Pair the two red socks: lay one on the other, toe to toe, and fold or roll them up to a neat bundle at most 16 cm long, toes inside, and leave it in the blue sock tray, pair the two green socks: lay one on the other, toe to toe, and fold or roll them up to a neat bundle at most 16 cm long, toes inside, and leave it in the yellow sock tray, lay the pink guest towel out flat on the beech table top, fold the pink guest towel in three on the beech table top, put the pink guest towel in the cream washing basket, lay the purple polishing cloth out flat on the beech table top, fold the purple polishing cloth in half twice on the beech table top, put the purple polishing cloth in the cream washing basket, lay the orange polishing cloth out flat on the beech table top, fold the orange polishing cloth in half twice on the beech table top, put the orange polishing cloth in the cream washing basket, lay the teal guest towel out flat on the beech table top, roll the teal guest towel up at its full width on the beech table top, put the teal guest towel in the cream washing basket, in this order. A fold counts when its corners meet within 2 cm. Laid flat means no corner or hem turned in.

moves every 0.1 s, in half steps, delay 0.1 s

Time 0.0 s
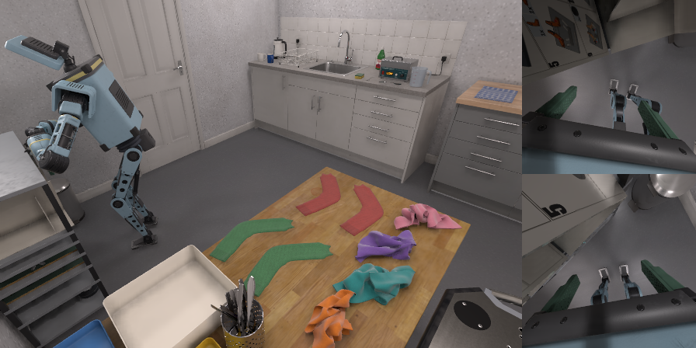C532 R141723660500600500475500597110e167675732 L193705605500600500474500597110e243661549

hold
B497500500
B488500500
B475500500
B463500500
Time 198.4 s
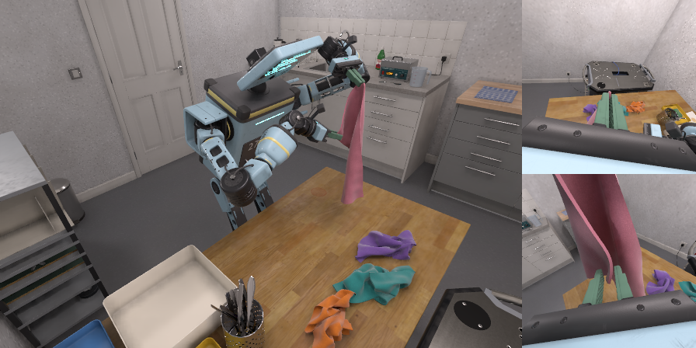C532 R572618498587541526529500404020e478626429 L589572502539543418410500457003e614586596

hold
hold
R500500500500500500495
R500498500500500500495
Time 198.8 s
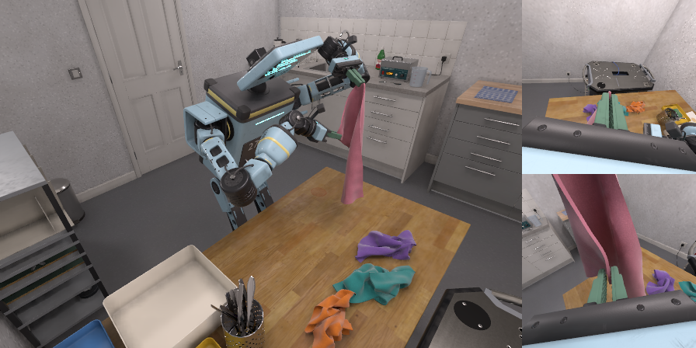C532 R572618498587541526529500404010e478626429 L589572502539543418410500457003e614586596

hold
R500500500
hold
hold
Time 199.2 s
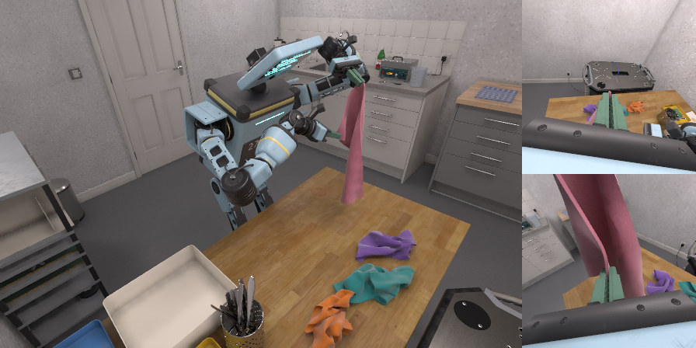C532 R572618498587541526529500404004e478625429 L589572502539543418410500457003e614586596

hold
hold
hold
hold
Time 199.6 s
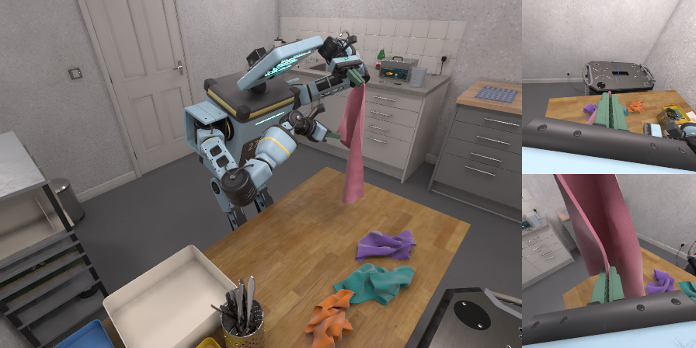C532 R572618498587541526529500404004e478625429 L589572502539543418410500457003e614586596

hold
hold
hold
hold
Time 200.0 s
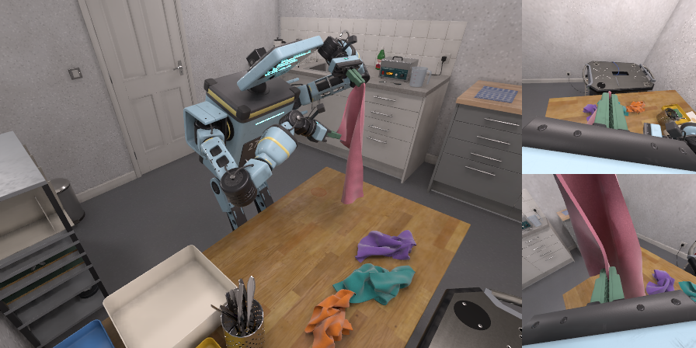C532 R572618498587541526529500404004e478625429 L589572502539543418410500457003e614586596

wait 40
R505498487492500502500 L506502494498496508500
R509496473482500503500 L511504488494490518500
R510494462476500505500 L514504483492488521500
R509496457476500505500 L518502480492488521500
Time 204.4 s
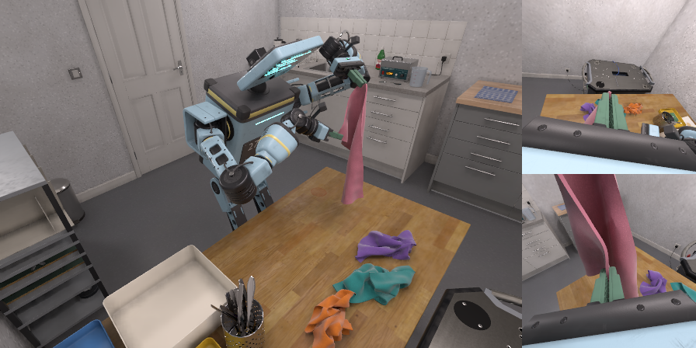C532 R573618496587543524529494404004e478623428 L590572501539544419411494454003e614586595

R509494452476500505500 L519502479492488521500
R507494448478500506500e485462489 L520506477492488521500
R508492442478500506500 L521506475492486521500
R507490440476500505500 L521506475492486521500e500502484
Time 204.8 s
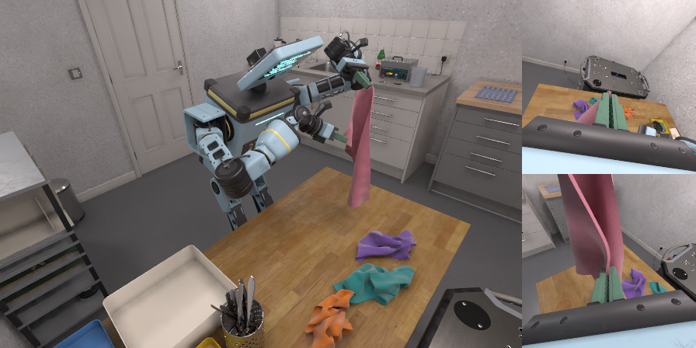C532 R575617484585551515530478407004e476615427 L594574496539546420419476446003e614588591

R507486437476500505500 L519504474492486521500
R505486436476502505500 L521510471492488521500
R502486432476502505500 L523514467494488522500
R503482428476500505500 L524512466492488521500
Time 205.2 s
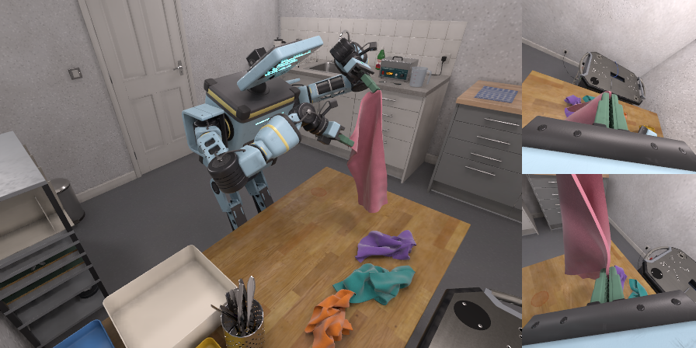C532 R576614470583556505530463412003e472609425 L599575490539548422430461441003e614589587

R502480429476500505500 L520510465492488521500
R499478430478500506500 L519512467492486521500
R498474432478500506500 L519510467492486521500
R499470435476500505500 L519512467492488521500
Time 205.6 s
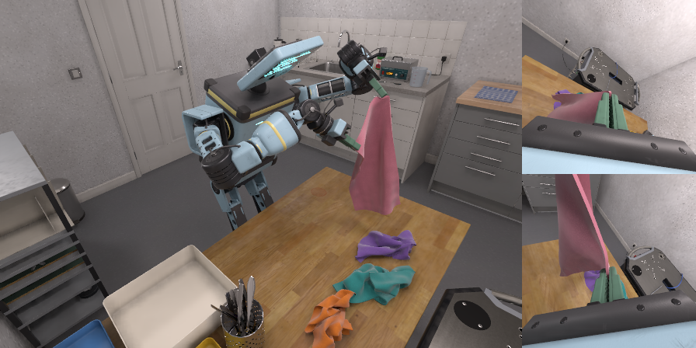C532 R576609455581559496532450420003e468604424 L603578482539550423443448437003e614591582

R498466439477502503500 L517514466492488521500
R495464441477502503500 L513514466492488521500e496502475
R496460447476500505500e494470503 L508516466495488520500
R496458451476500505500 L507516467495486520500
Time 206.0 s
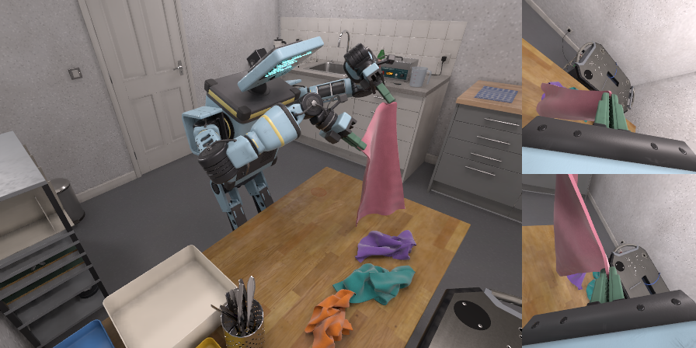C532 R576603442579560485534438429003e467600424 L607581475538553424458437435003e614593576

R497450461477500503500 L507510472492486521500
R496464467478502506500 L509522473494488522500
R497456473476502505500 L508514474492488521500
R499458478476500505500 L504510477492488521500
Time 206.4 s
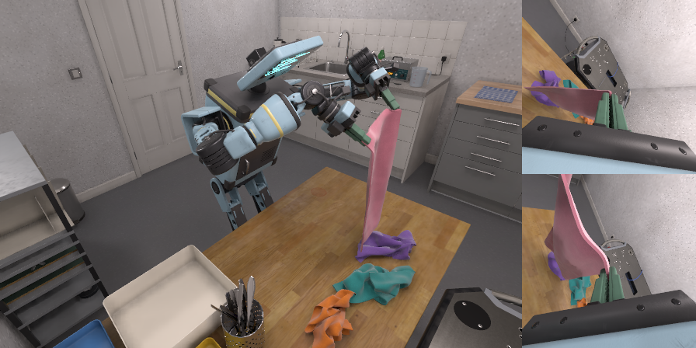C532 R575594434577560476536430439003e466593426 L608584469537555425472430434003e613594571

R498462483476500505500 L500510479492486521500
R500468488477500503500 L501508482493488519500
R500480493487500502500 L501506491496492511500
R501492498495500501500
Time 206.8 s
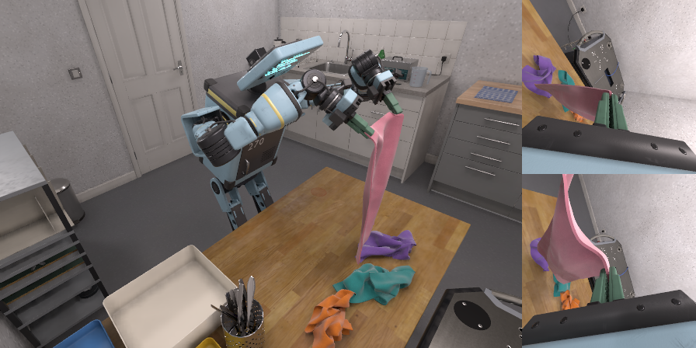C532 R575586430575557466539421453003e468587428 L609586464535557426491423437003e612596567

L498500499499500502500
hold
L500500500
hold
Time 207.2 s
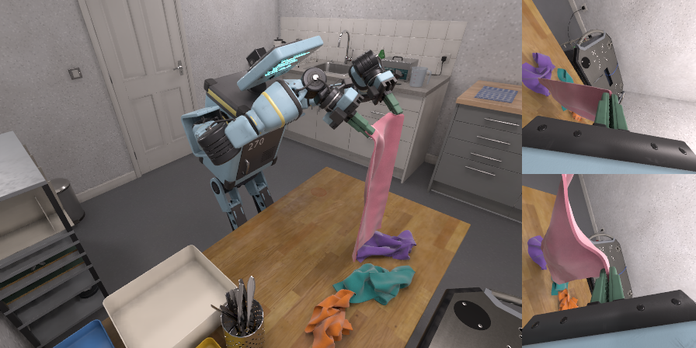C532 R575585430574557465539421453003e468587428 L609586464535557425492423437003e612596566

hold
hold
hold
hold
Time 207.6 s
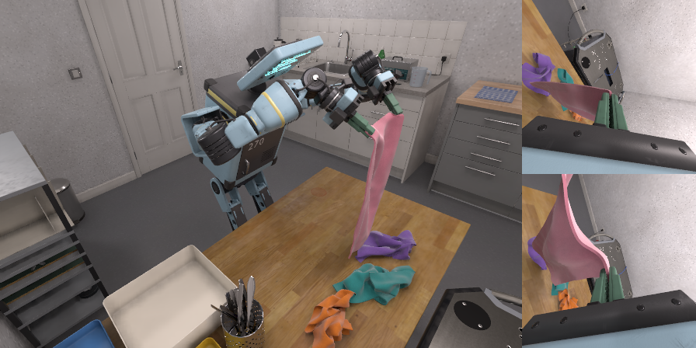C532 R575585430574557465539421453003e468587428 L609586464535557425492423437003e612596566

hold
hold
hold
hold
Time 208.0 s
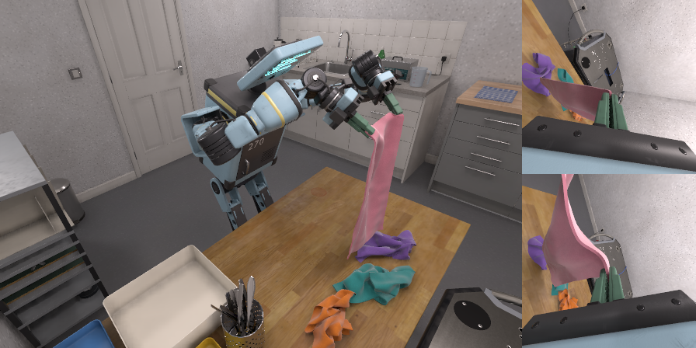C532 R575585430574557465539421453003e468587428 L609586464535557425492423437003e612596566

hold
hold
hold
hold
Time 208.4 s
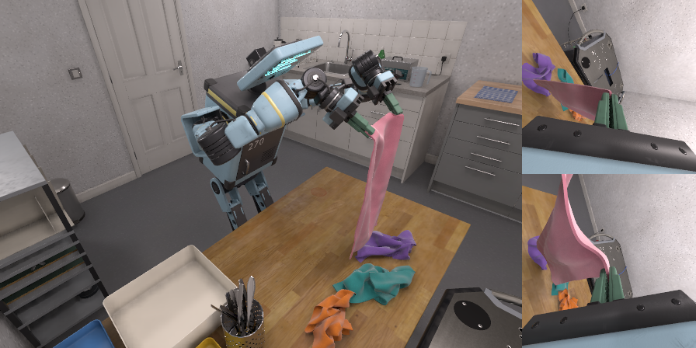C532 R575585430574557465539421453003e468587428 L609586464535557425492423437003e612596566

hold
hold
hold
hold
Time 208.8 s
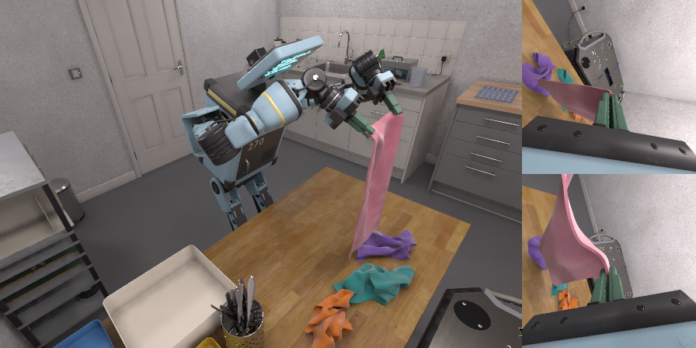C532 R575585430574557465539421453003e468587428 L609586464535557425492423437003e612596566

hold
hold
hold
hold
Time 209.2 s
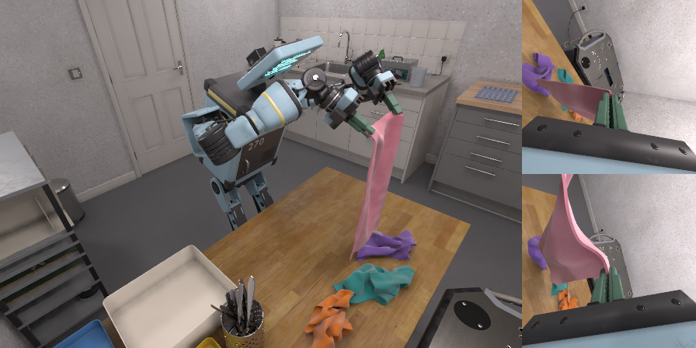C532 R575585430574557465539421453003e468587428 L609586464535557425492423437003e612596566

hold
hold
hold
hold
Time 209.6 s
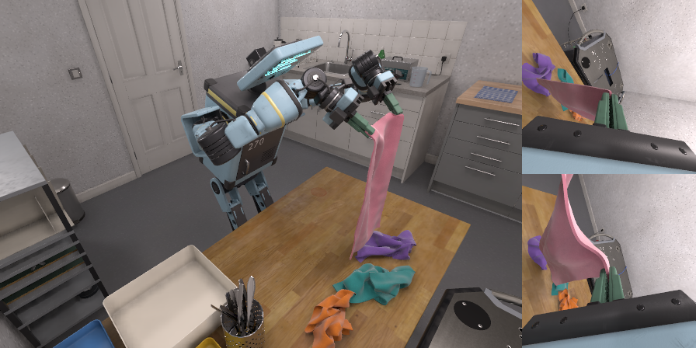C532 R575585430574557465539421453003e468587428 L609586464535557425492423437003e612596566

hold
hold
hold
hold
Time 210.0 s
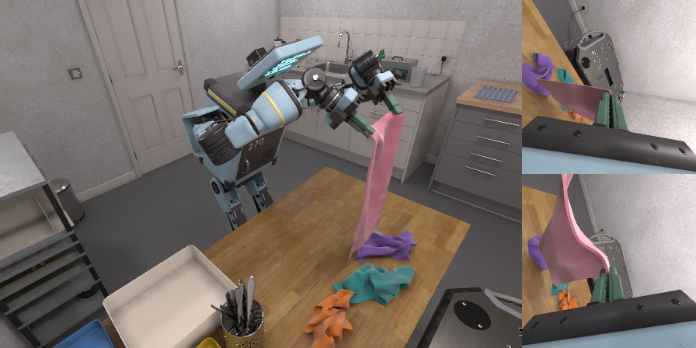C532 R575585430574557465539421453003e468587428 L609586464535557425492423437003e612596566

hold
hold
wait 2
B500501500
B499506500
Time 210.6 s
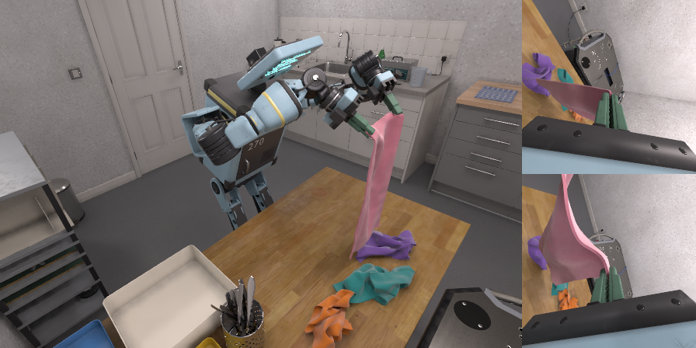C532 R575585430574557465539421453003e468587428 L609586464535557425492423437003e612596566

R500500500 B499514500
B498522501
B498527501
B497531501
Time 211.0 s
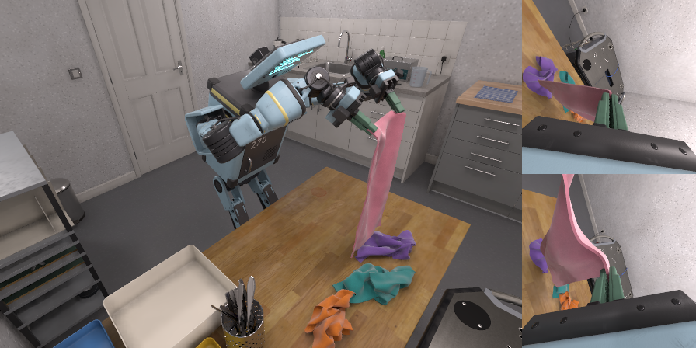C532 R579585435574557465539421453003e472587432 L613586469535557426492423437003e615596570

B497533501
B497532501
B497530501
B498526500
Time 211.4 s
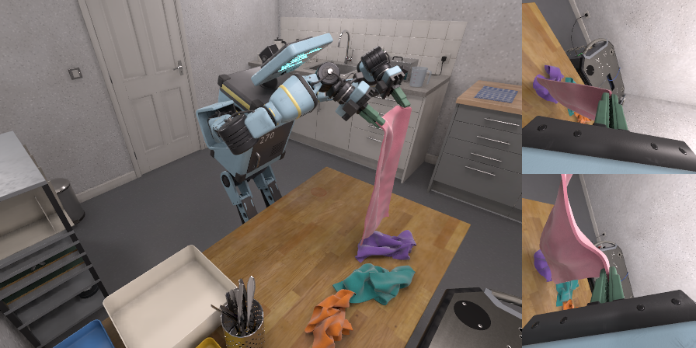C532 R589585447574557465539421453003e481587442 L622586480535557426492423437003e624596581

B499519500
B499511500
B499505501
hold
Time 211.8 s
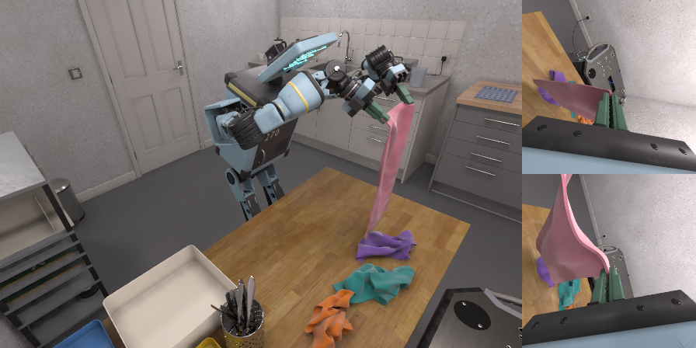C532 R594585452574557465539421454003e487587449 L628586486535557426492423437003e630596588

B500500500
B500502500
B500504500
B500505500
